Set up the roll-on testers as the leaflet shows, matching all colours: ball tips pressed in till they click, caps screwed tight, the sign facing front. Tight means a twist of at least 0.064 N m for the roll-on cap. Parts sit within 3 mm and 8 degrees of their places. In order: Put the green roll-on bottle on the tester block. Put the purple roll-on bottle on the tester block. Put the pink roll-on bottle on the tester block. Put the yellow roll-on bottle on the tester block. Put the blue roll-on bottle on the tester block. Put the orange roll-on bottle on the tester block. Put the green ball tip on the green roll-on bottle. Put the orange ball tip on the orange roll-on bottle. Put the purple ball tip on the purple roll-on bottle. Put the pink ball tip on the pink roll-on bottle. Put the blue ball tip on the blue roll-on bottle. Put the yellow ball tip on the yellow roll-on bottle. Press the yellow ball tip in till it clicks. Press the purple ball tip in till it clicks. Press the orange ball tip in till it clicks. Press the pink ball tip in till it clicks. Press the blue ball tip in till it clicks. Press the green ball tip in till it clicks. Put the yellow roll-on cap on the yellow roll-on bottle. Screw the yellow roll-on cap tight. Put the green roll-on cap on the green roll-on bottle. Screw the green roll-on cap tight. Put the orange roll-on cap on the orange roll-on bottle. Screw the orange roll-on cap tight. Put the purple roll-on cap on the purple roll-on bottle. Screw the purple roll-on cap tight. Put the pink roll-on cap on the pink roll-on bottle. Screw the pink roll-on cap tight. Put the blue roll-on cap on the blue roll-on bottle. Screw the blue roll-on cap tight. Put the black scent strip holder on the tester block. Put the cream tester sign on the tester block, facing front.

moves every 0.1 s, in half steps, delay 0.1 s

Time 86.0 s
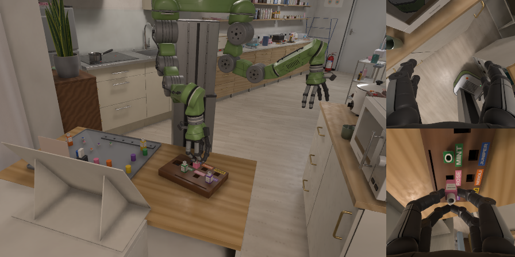C525 R515639469515598491557499582016t518485646i518517646m482504645r482494645e483589548 L656605555517598488421506439126t518574647i518426647m482426647r482574647e590582600

R496518502
hold
hold
hold
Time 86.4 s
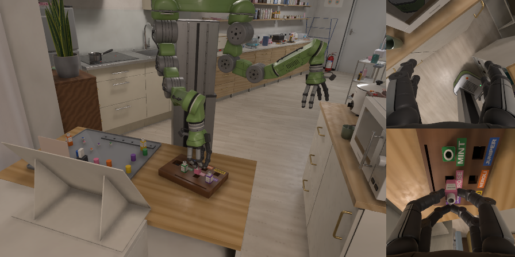C525 R516644469516598490555500583016t518485646i518517646m482504645r482494645e483591549 L656605555517598488421506439126t518574647i518426647m482426647r482574647e590582600

R496506500
R493514499500502500500
R493518499
R494520501
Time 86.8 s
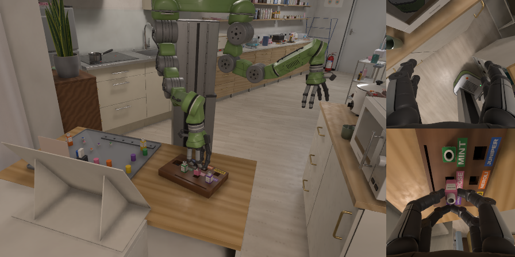C525 R515646468516598490556500583016t518485646i518517646m482504645r482494645e483592549 L656605555517598488421506439126t518574647i518426647m482426647r482574647e590582600

R496522502
R498520501
R498518501
R498516501
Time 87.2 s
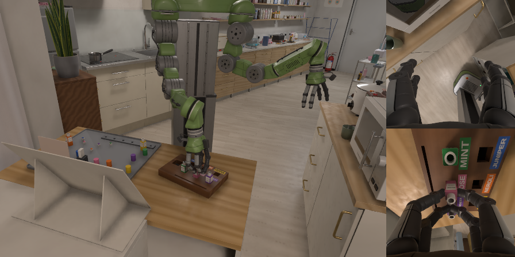C525 R515651468516598490556500583016t518485646i518517646m482504645r482494645e483593549 L656605555517598488421506439126t518574647i518426647m482426647r482574647e590582600

hold
hold
R497500504
hold
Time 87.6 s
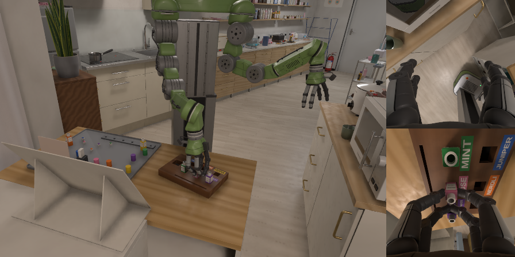C525 R515653468516598490556500583016t518485646i518518646m482504645r482494645e483593549 L656605555517598488421506439126t518574647i518426647m482426647r482574647e590582600

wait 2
Rt500508497i500489496m500491496r500510496
Rt501500500i500499500m500499500r500501500
Rt500499500i500501500m500501500r500499500
Rt500498500i500501500m500501500r500499500
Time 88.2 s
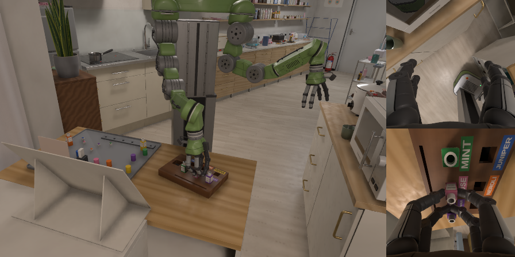C525 R515653468516598489556500583017t519485646i518518646m482505645r482493645e483594549 L656605555517598488421506439126t518574647i518426647m482426647r482574647e590582600

Rt500498500i500502500m500502500r500498500
Rt500498500i500502500m500502500r500498500
Rt500492500i500508500m500514500r500487500
Rt500492500i500509500m500517501r500485501
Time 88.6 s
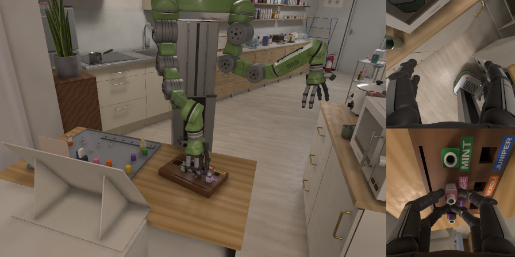C525 R515653468516598490556500583022t519482646i518520646m482507645r482491646e483594549 L656605555517598488421506439126t518574647i518426647m482426647r482574647e590582600

Ri500506500m500515501r500486501
Ri500501500m500509501
Ri500498500
hold
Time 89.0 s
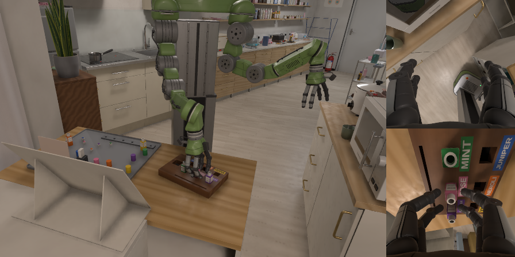C525 R515653468516598490556500583037t519474646i518528646m482524646r482476646e483594549 L656605555517598488421506439126t518574647i518426647m482426647r482574647e590582600

R498492501
R498480501m500501500
R496458505500502500500
R490432507500504500500
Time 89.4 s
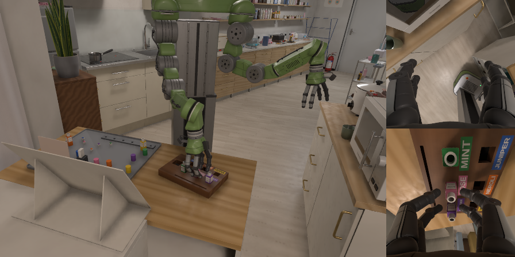C525 R515651468516598489556500583036t519474646i518526646m482525647r482475646e483593549 L656605555517598488421506439126t518574647i518426647m482426647r482574647e590582600

R466430521501516502500
R429448541504538503500
R402474559505552502500
R388490567505558502500
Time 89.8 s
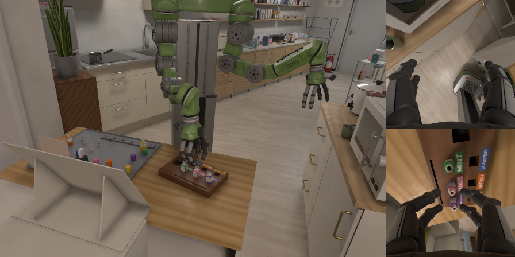C525 R507638473513598488568500574036t519474646i518526646m482526647r482475646e480593554 L656605555517598488421506439126t518574647i518426647m482426647r482574647e590582600

R385500569506562503500
R385502569506562503500
R385502569504562503500
R386502571502562504500
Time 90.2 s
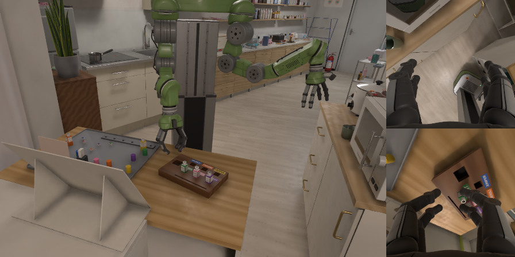C525 R483637487507599486593499537036t519474646i518526646m482526647r482475646e471599569 L656605555517598488421506439126t518574647i518426647m482426647r482574647e590582600

R387500572501560502500
R387500572501560502500
R396502568499556503500
R408502561499550503500
